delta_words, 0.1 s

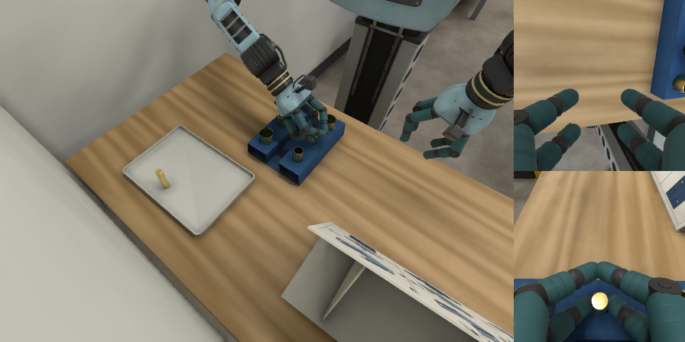R 129 518 455, 61 62 -49, -62 0 -78, 0, tips 18 -6 128, 19 4 127, -19 13 131, -19 -12 130. L 311 437 364, -20 97 16, -74 -26 62, 36, tips 19 27 132, 19 -26 131, -19 -26 131, -19 26 132. Base. Camera 594, -3 83 56, 100 3 0

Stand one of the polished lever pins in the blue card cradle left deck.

R away 1 open 6t500488502i500511502m500502498r500498499 L right 0 close 1i500500500m500500499r500500500 B500500500
